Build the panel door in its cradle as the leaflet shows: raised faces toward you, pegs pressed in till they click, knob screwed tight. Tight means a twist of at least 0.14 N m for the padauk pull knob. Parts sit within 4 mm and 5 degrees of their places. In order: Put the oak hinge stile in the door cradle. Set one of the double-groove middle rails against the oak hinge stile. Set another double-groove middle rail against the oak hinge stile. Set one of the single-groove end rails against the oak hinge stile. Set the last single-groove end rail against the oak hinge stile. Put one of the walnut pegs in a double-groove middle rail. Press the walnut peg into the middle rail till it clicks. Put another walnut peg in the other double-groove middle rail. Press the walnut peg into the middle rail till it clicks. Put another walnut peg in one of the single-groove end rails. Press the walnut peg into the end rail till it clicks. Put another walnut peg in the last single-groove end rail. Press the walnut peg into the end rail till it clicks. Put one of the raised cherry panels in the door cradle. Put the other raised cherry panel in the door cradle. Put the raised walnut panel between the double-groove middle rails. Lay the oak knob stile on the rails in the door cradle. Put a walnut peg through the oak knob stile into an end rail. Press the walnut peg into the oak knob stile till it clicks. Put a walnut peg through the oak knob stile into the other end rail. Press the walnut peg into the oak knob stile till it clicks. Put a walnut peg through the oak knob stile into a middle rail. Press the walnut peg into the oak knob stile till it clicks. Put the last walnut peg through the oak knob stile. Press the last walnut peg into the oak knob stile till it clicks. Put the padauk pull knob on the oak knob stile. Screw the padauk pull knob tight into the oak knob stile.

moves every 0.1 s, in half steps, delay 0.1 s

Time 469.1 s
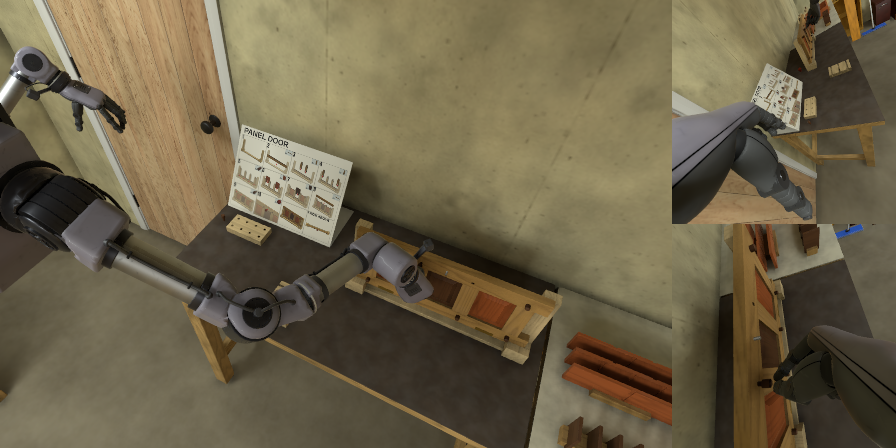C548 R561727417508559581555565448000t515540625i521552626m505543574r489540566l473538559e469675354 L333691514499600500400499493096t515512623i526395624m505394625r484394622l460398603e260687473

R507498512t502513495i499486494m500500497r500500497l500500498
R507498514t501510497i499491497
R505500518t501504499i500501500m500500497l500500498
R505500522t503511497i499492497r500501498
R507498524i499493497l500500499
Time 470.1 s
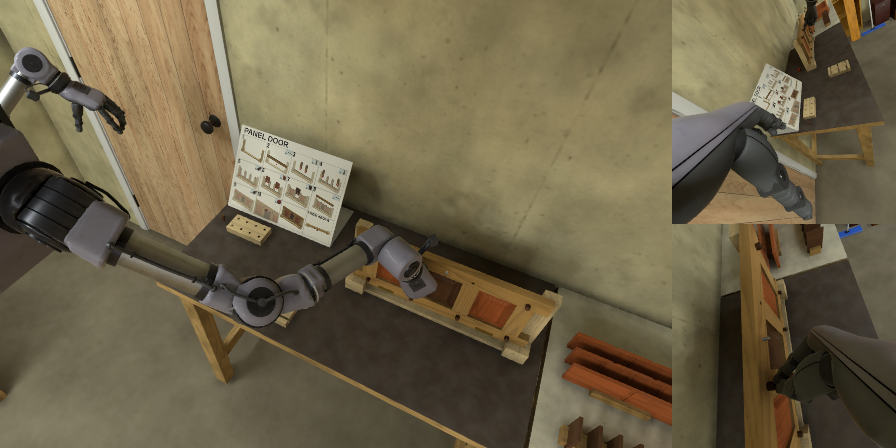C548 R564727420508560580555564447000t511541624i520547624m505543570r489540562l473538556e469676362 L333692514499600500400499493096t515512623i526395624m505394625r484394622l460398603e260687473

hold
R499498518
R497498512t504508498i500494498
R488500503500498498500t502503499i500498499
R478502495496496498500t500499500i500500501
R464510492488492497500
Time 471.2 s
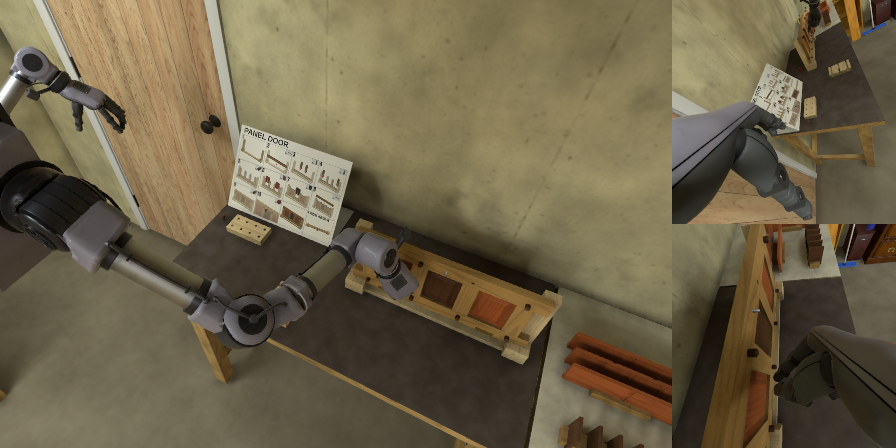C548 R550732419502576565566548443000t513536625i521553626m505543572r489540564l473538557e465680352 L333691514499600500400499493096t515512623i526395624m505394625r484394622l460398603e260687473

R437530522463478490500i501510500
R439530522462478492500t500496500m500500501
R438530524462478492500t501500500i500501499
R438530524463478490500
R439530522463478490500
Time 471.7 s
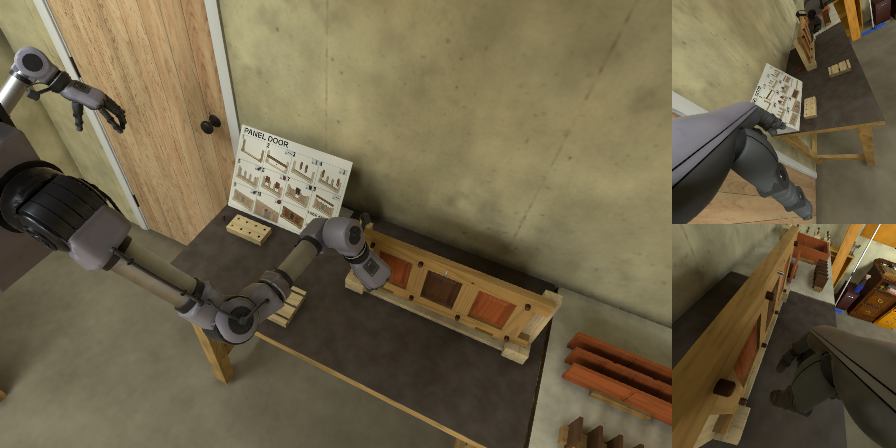C548 R531742425499595531583518447013t515526625i522566626m505543574r489540565l473538559e451697365 L333691514499600500400499493096t515512623i526395624m505394625r484394622l460398603e260687473

R438530524464478492500
R436532524462478492500
R439534522465478490500r500500501
R445530521467480490500
R451526517470482492500
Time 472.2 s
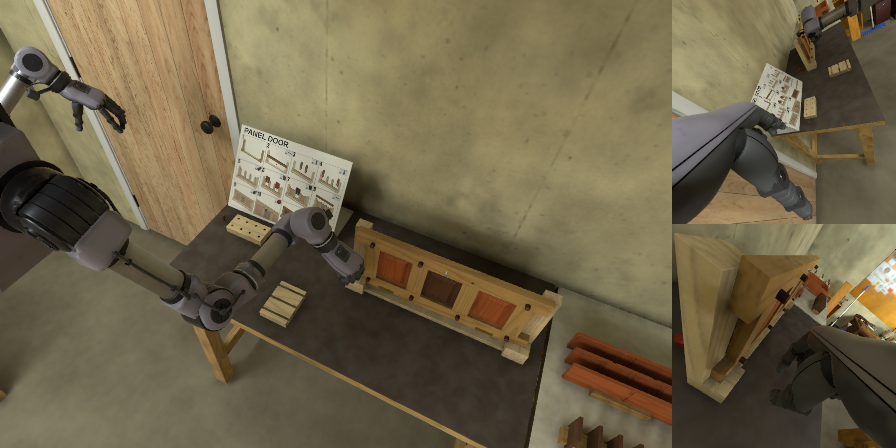C548 R516749429503600500592497461013t515527625i522566626m505543574r489540566l473538559e437706376 L333691514499600500400499493096t515512623i526395624m505394625r484394622l460398603e260687473

R465518512480488495500
R478514507488492497500
R492506504494496498500
R496502502
R500500500
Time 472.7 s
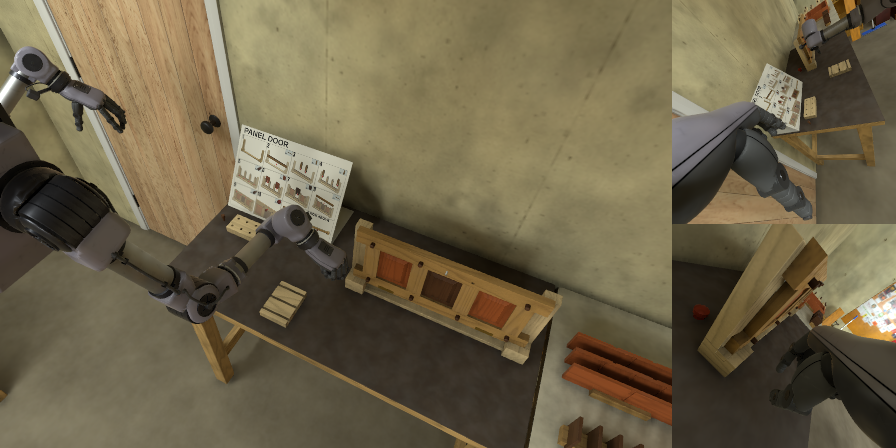C548 R508754432509598483595487473013t515527625i522566626m505543574r489540566l473538559e428709382 L333691514499600500400499493096t515512623i526395624m505394625r484394622l460398603e260687473

hold
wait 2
B500501500
B502507500
B505516500
B508525500
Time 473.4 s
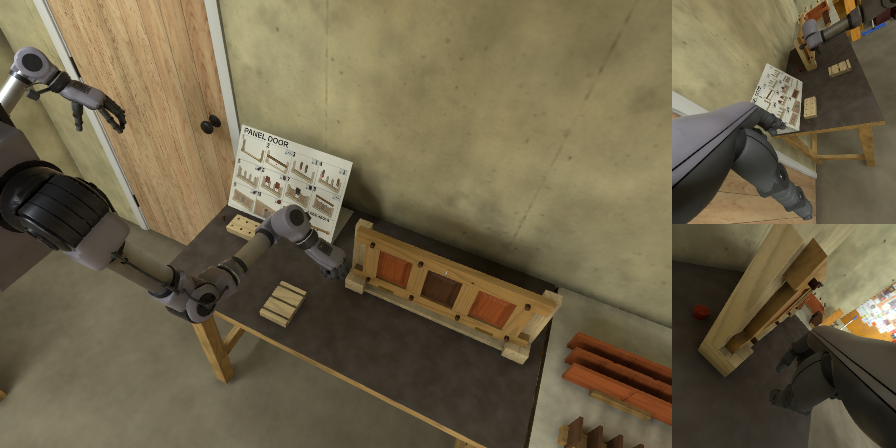C548 R507753432509598483595487473013t515527625i522566626m505543574r489540566l473538559e427709383 L332691515499600500400499493096t515512623i526395624m505394625r484394622l460398603e259687473

B510534500
B512541500
B514548500
B516554499
B517558499
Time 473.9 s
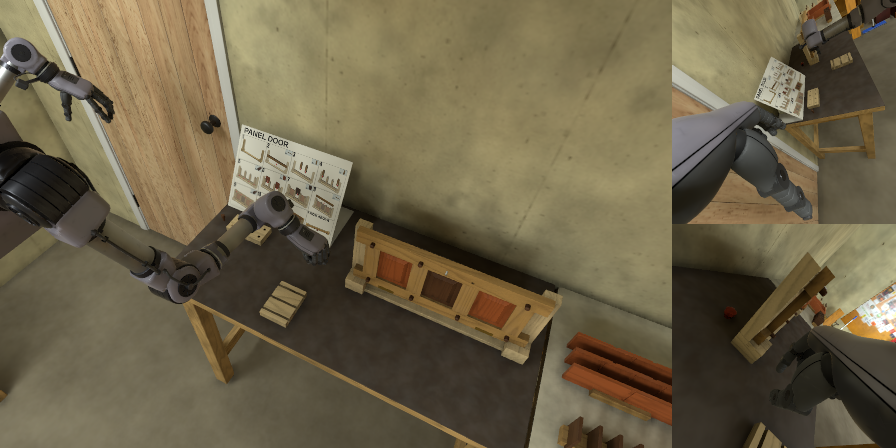C548 R492753446509598484595487473013t515527625i522566626m505543574r489540566l473538559e412709397 L317691529499600500400499493096t515512623i526395624m505394625r484394622l460398603e244687487

B518561500
B519565500
B519566500
B519565500
B519562500
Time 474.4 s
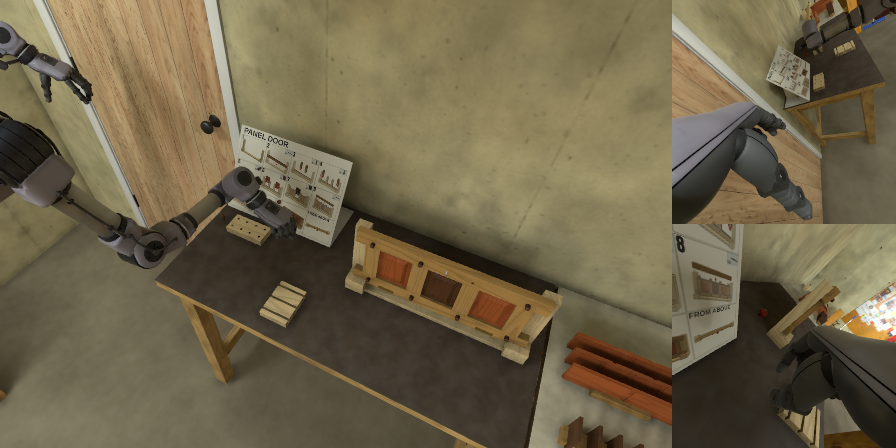C548 R462754473509598484595487473013t515527625i522566626m505543574r489540566l473538559e380709426 L288691556499600500400499493096t515512623i526395624m505394625r484394622l460398603e212687517

B518559500
B516556500
B515551500
B513545499
B511537499
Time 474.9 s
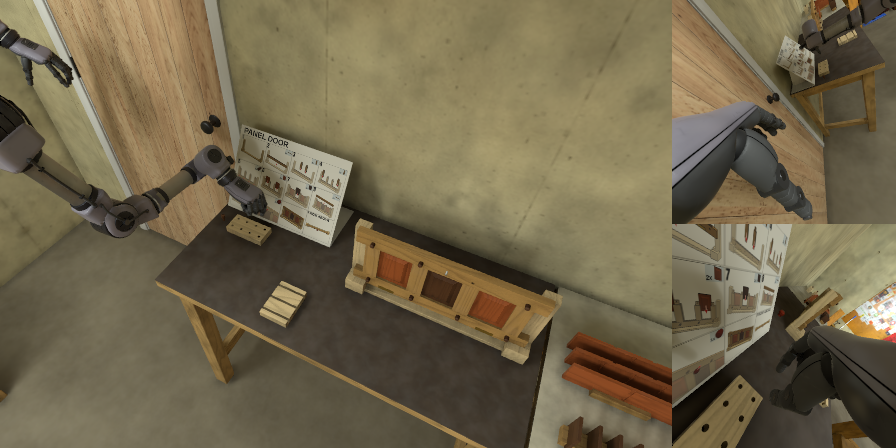C548 R439754495509598484595487473013t515527625i522566626m505543574r489540566l473538559e357709447 L264691578499600500400499493096t515512623i526395624m505394625r484394622l460398603e190687538

B508528500
B506520500
B503511500
hold
hold
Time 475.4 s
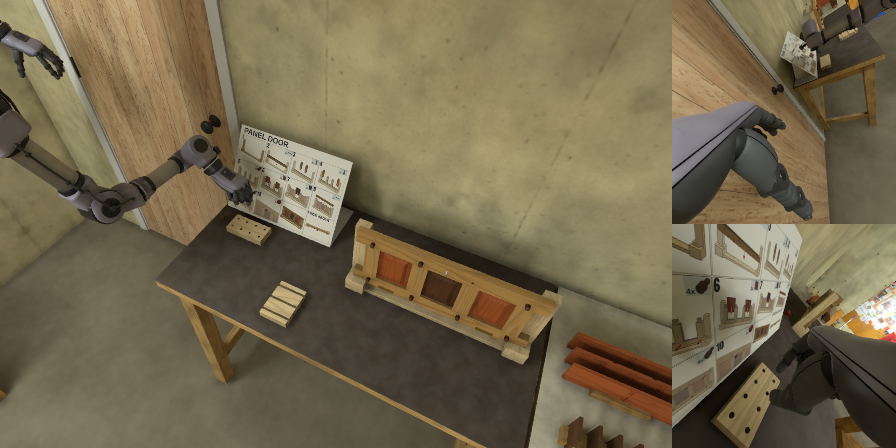C548 R430754503509598484595487472013t515527625i522566626m505543574r489540566l473538559e350709453 L255691586499600500400499493096t515512623i526395624m505394625r484394622l460398603e183687544

hold
hold
hold
hold
R496502504496498500500
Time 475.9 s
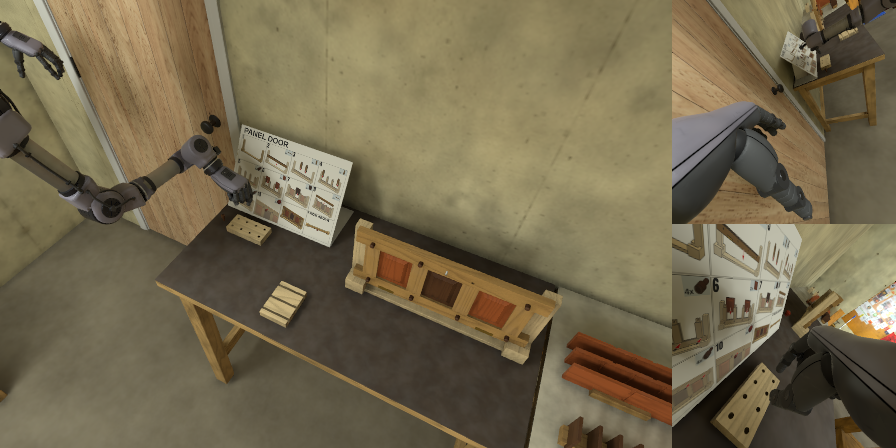C548 R430754502509598484595487472013t515527625i522566626m505543574r489540566l473538559e350709453 L255691585499600500400499493096t515512623i526395624m505394625r484394622l460398603e183687544

R490506507492496498500
R479512513488492497500
R471518514482488495500
R459524518474484492500
R449528521468482492500
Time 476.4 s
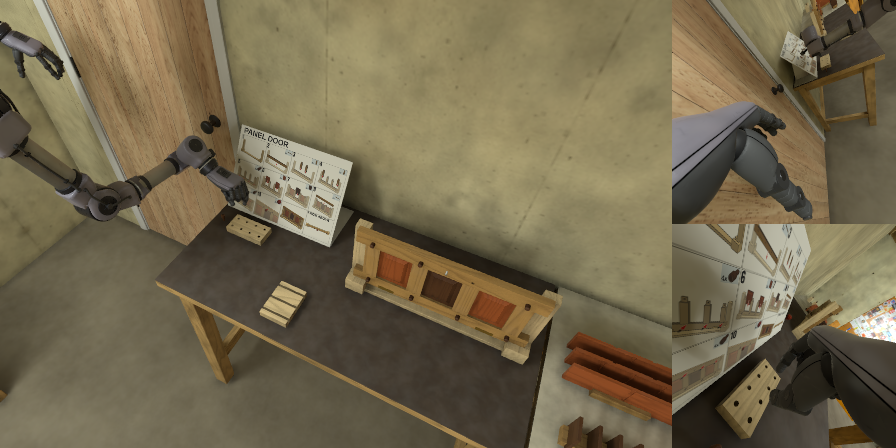C548 R424757505515594470597480484013t515527625i522566626m505543574r489540566l473538559e343711458 L255691585499600500400499493096t515512623i526395624m505394625r484394622l460398603e183687544

R445530521466480492500
R445530519469480490500
R451528515472482492500
R459522514476486495500
R473514510484490495500
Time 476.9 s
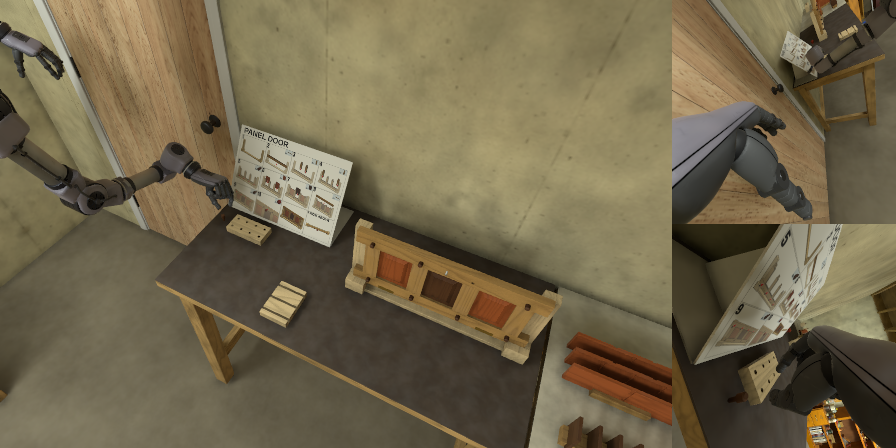C548 R411764509527582450596472506013t515527625i522566626m505543574r489540566l473538559e333712464 L255691585499600500400499493096t515512623i526395624m505394625r484394622l460398603e183687544

R484508505492494498500
R494504500496498500500
R498502500
hold
hold
hold
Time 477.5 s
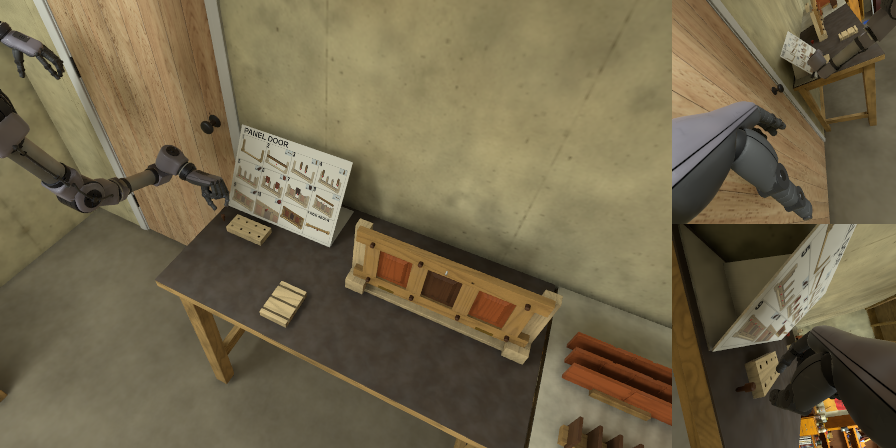C548 R408765510530578446595471511013t515527625i522566626m505543574r489540566l473538559e330712466 L255691585499600500400499493096t515512623i526395624m505394625r484394622l460398603e183687544

hold
R502500498
hold
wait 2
R500508500
R500516500
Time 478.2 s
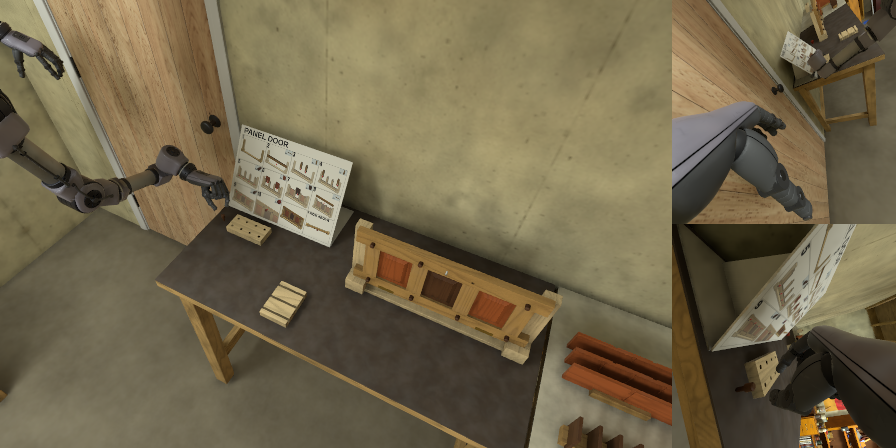C548 R408765510530578446595471511013t515527625i522566626m505543574r489540566l473538559e330712466 L255691585499600500400499493096t515512623i526395624m505394625r484394622l460398603e183687544

R500528500
R502536500
R500538498
R500532500
R500524500
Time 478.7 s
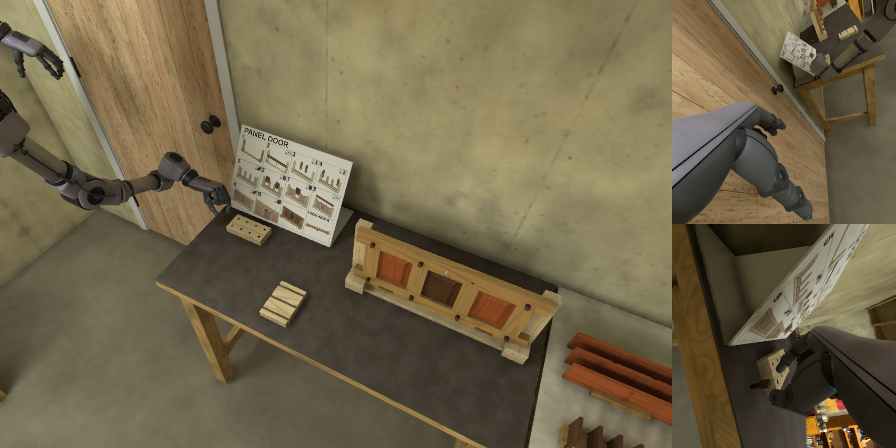C548 R409774510530578446595471511013t515527625i522566626m505543574r489540566l473538559e332710469 L255691585499600500400499493096t515512623i526395624m505394625r484394622l460398603e183687544

R500516500
hold
hold
Rt500502500i500497500
Rt500506500i500494500
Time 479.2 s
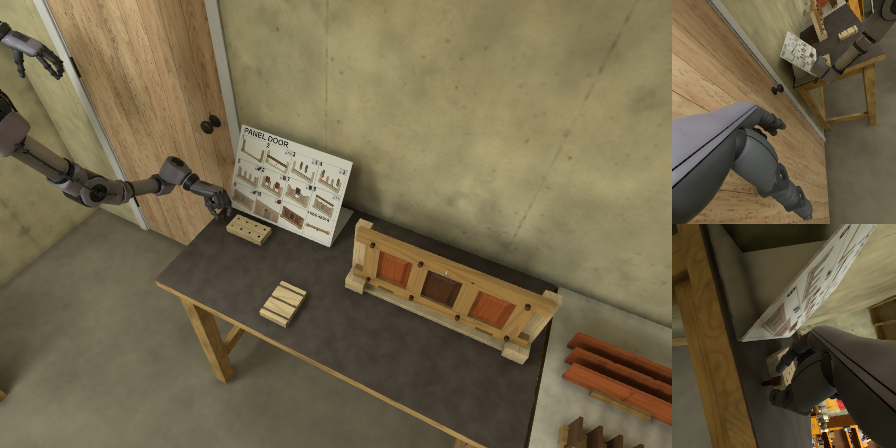C548 R409777510530578446595471511013t515527625i522566626m505543574r489540566l473538559e333710470 L255691585499600500400499493096t515512623i526395624m505394625r484394622l460398603e183687544

Ri500494500
Rt500505500i500493500
Rt500505500i500493500
Rt500505500i500493500
Rt500501500i500497499
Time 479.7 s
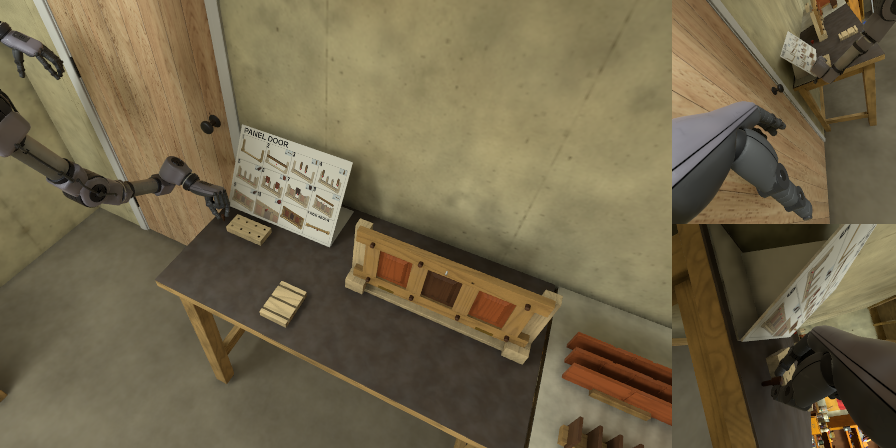C548 R409777510530578446595471511003t515533625i521558626m505543574r489540566l473538559e333710470 L255691585499600500400499493096t515512623i526395624m505394625r484394622l460398603e183687544

Rt501505498i500493497m500500498r500500498l500500499
Rt501506498m500500497r500500497l500500497
Rt501509498i499492498m500500497
Rt501509498m500500497r500500497
Rt502510497i499491497m500500497r500500497l500500498
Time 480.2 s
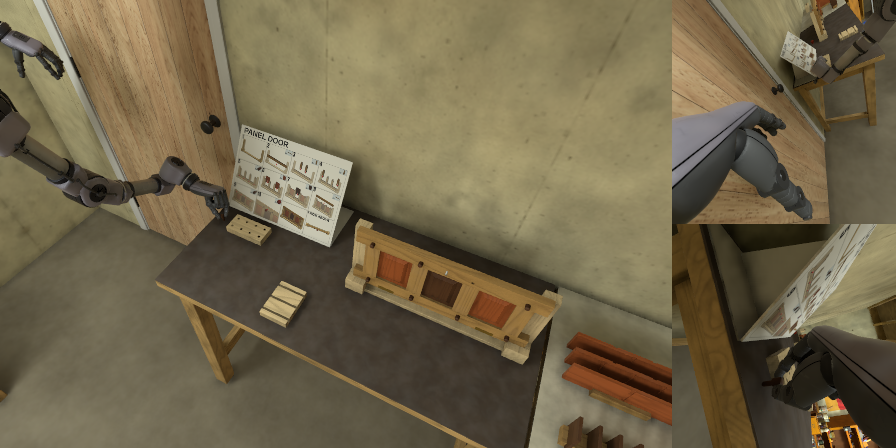C548 R408777510530578446595471511001t514533625i521556626m505543572r489540564l473538557e333710470 L255691585499600500400499493096t515512623i526395624m505394625r484394622l460398603e183687544

R500494500t502511497i499490496m500500497l500500498
R502486500t503511497m500500497r500500497l500500498
R504472498502502500500t503510497i499490496m500500497l500501498
R508460496506502500500m500500497r500501497l500501498
R519454489510504501500
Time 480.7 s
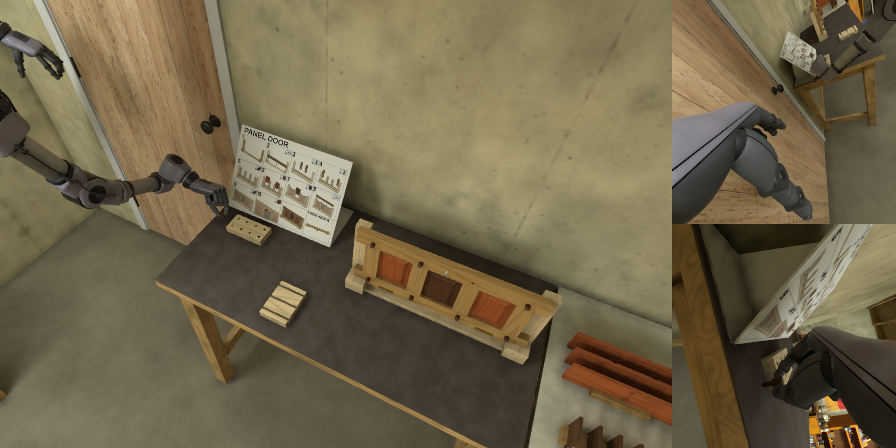C548 R409773510530579446595471510000t514534625i521556626m505543567r489540560l473538554e332711468 L255691586499600500400499493096t515512623i526395624m505394625r484394622l460398603e183687544

R533452480518508499500m500500497r500501498l500501498
R552454471526512498500
R562458466532512498500m500501498r500501498
R568458464536514498500
R568462462536514498500
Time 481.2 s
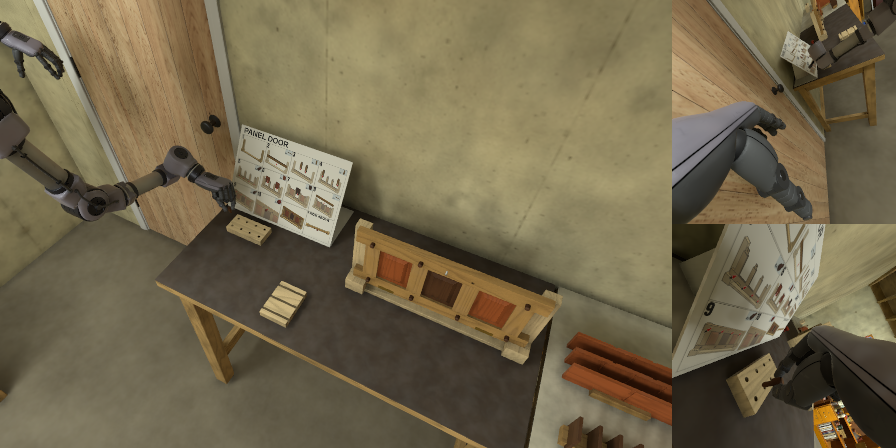C548 R421760503527589464595469495001t514534625i521556626m505544563r488542556l472539551e339712454 L255691585499600500400499493096t515512623i526395624m505394625r484394622l460398603e183687544

R570462462538516496500
R568464460538516496500
R566466462540516498500
R564468462540516498500
R564466464538516498500
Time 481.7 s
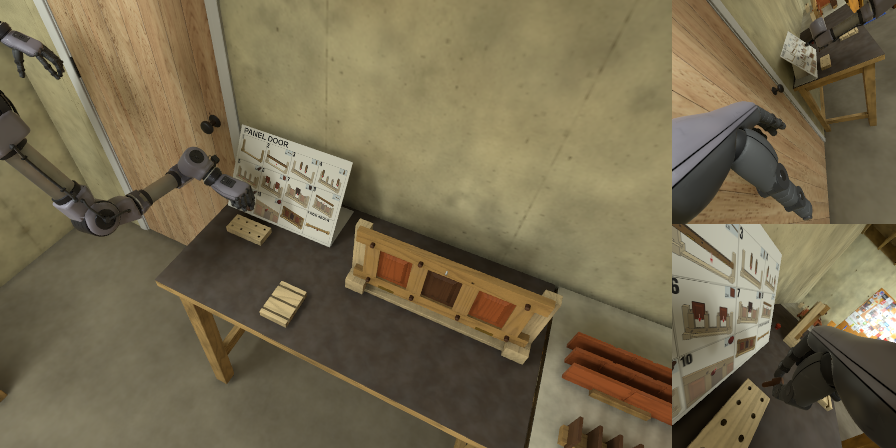C548 R438752495526596492592473472001t514534625i521556626m505544563r488542556l472539551e352709441 L255691585499600500400499493096t515512623i526395624m505394625r484394622l460398603e183687544

R564466464538514496500
R560470464538514496500
R560472464538516498500
R554474469534514498500
R546478475528510498500
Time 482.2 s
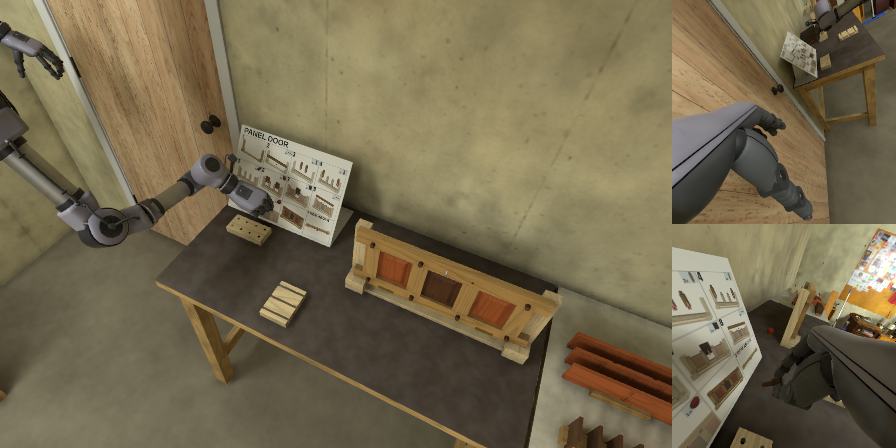C548 R455743486529593523586485451001t514534625i521556626m505544563r488542556l472539551e366699424 L255691585499600500400499493096t515512623i526395624m505394625r484394622l460398603e183687544

R529486482520508499500t504511497m500501500r500501500l500501499
R517492489512504501500
R508496496506502500500
hold
R500500500
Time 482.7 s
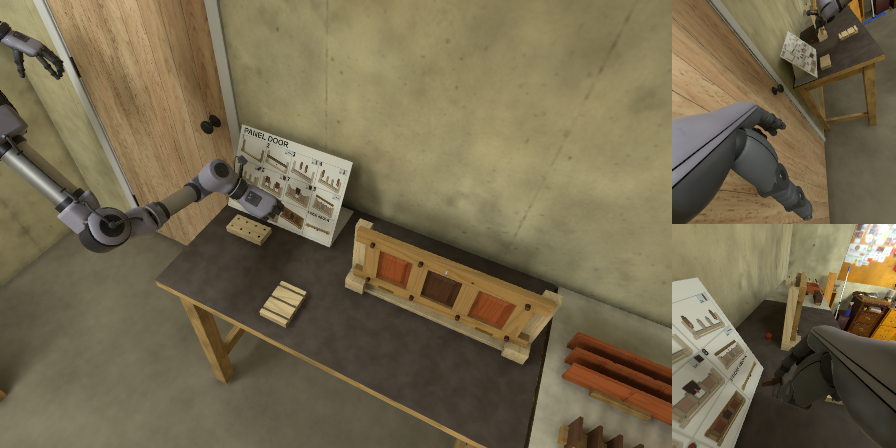C548 R463739482532587537583493444001t515534625i521556626m505545563r488543556l472540551e372693417 L255691585499600500400499493096t515512623i526395624m505394625r484394622l460398603e183687544

hold
B500499500
B499495500
B497488500
B495480500
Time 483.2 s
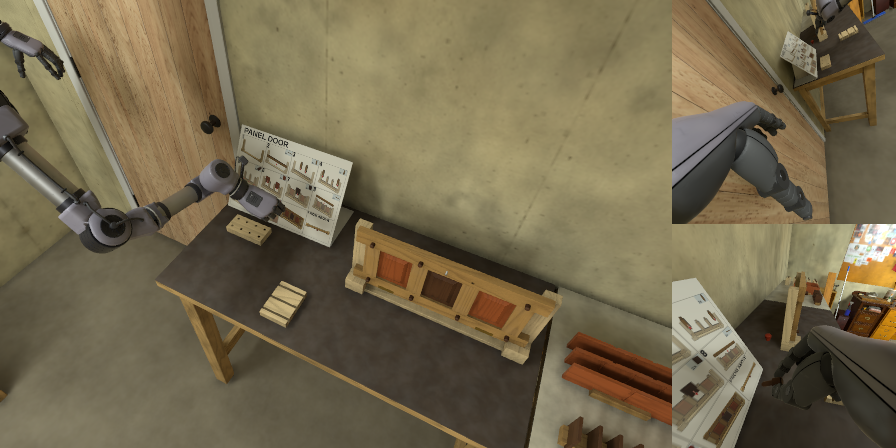C548 R464739481532587537583493444001t515534625i521556626m505545563r488543556l472540550e373693416 L256691585499600500400499493096t515512623i526395624m505394625r484394622l460398603e183687544

B493472500
B491464500
B489456500
B488451500
B487446501
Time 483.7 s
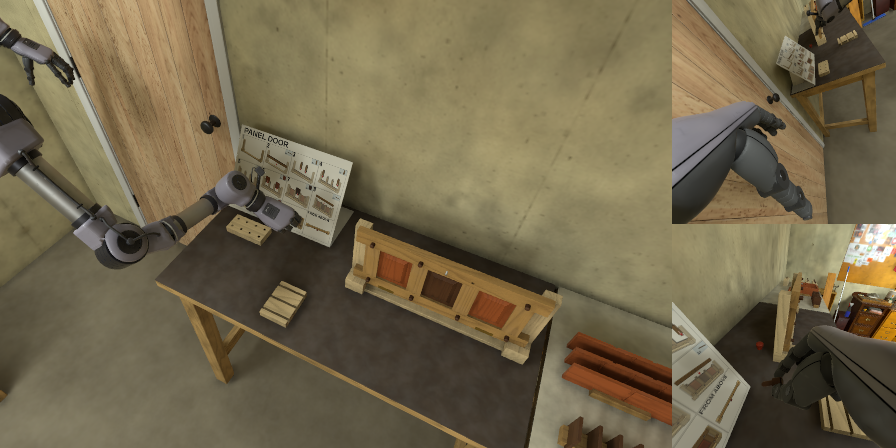C548 R481739467532587536582493444001t515534625i521556626m505545563r488543556l472540550e391693401 L274691570499600500400499493096t515512623i526395624m505394625r484394622l460398603e201687529

B486442501
B485438500
B484434500
B483432500
B483432501
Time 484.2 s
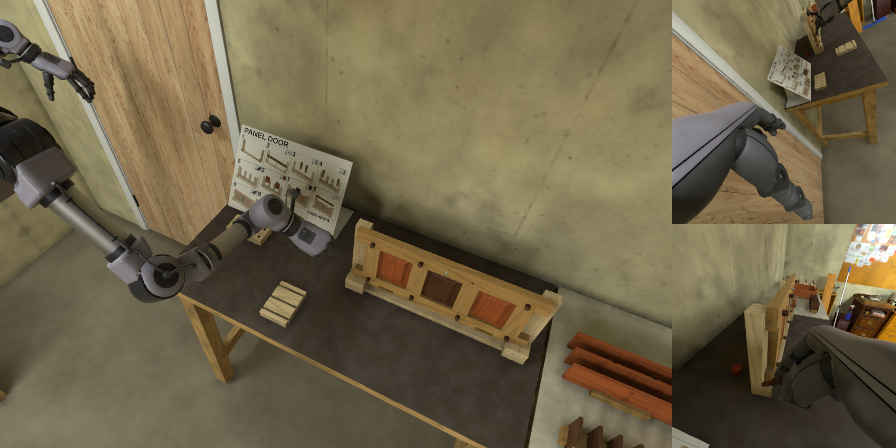C548 R506739447532587536583493444001t515534625i521556626m505545563r488543556l472540550e412693384 L298691550499600500400499493096t515512623i526395624m505394625r484394622l460398603e222687511

B484434501
B484436500
B484437500
B485440500
B487445500
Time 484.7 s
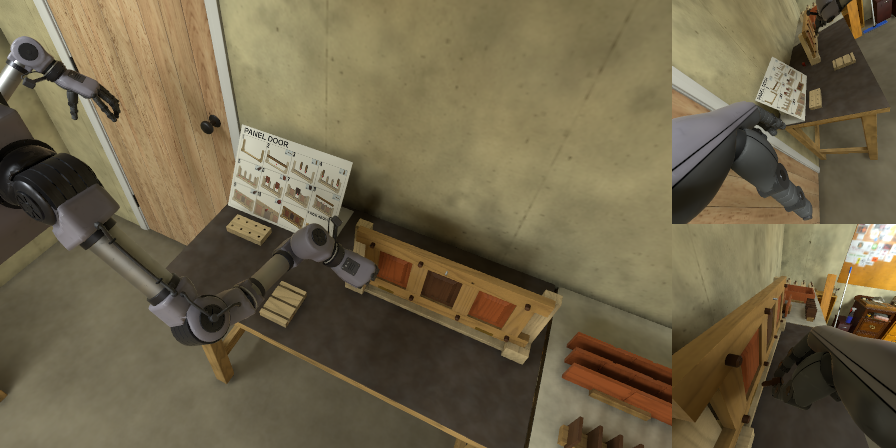C548 R534739423532588536583493444001t515534625i521556626m505545563r488543556l472540550e441693360 L326691526499600500400499493096t515512623i526395624m505394625r484394622l460398603e251687487

B488450500
B489456501
B491464501
B493471500
B495478500
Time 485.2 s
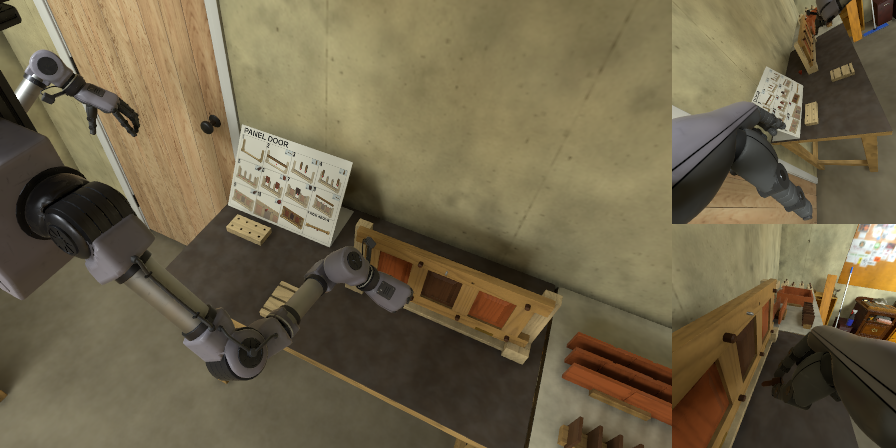C548 R554739406532587537583493444001t515534625i521556626m505545563r488543556l472540550e464693341 L346691509499600500400499493096t515512623i526395624m505394625r484394622l460398603e274687468

B497486500
hold
hold
hold
hold
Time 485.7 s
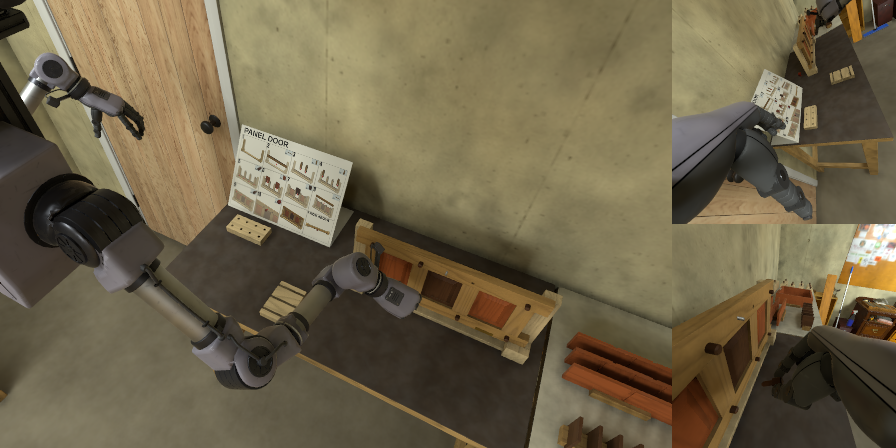C548 R557739404532587537583493444001t515534625i521556626m505545563r488543556l472540550e467693339 L349691507499600500400499493096t515512623i526395624m505394625r484394622l460398603e276687465

hold
hold
R508498496502502500500
R518494493506502498500
R537486488514504499500
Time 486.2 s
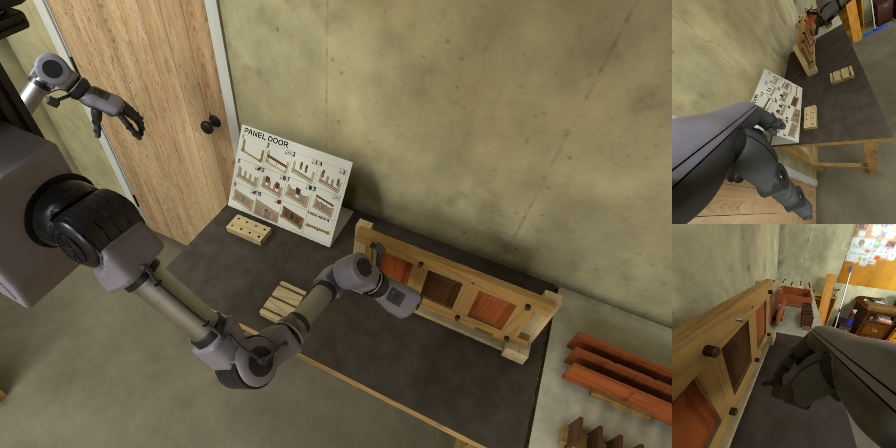C548 R559739404532587538582494443001t515534625i521556626m505545563r488543556l472540550e468692338 L349691507499600500400499493096t515512623i526395624m505394625r484394622l460398603e276687465

R553480481520508499500
R567472478528512498500
R577470479534514498500
R579470481534514498500
R581468485534514498500
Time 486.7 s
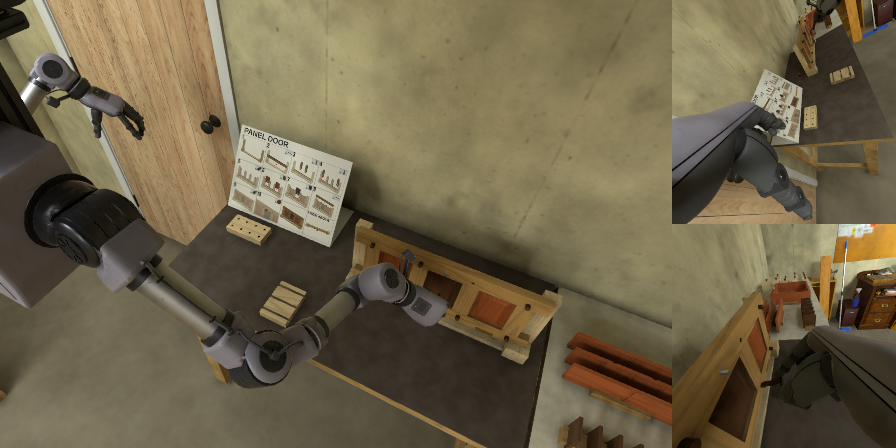C548 R578731399539573556576510435001t515534625i521556626m505545563r488543556l472540550e476683338 L349691507499600500400499493096t515512623i526395624m505394625r484394622l460398603e276687465

R567476492528512498500
R554484499522508497500
R536494508514506499500
R521500515
R511502515
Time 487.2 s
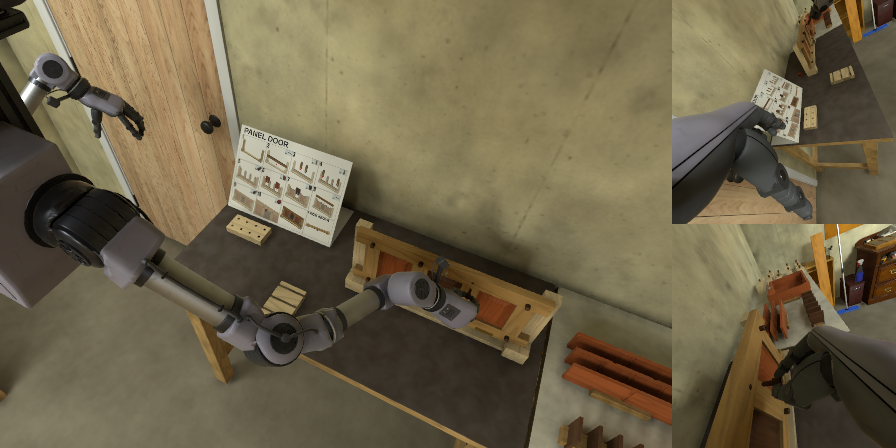C548 R591727399543562566571521433001t515534625i521556626m505545563r488543556l472540550e479682345 L349691507499600500400499493096t515512623i526395624m505394625r484394622l460398603e276687465

R505504510
hold
hold
hold
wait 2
R498500502
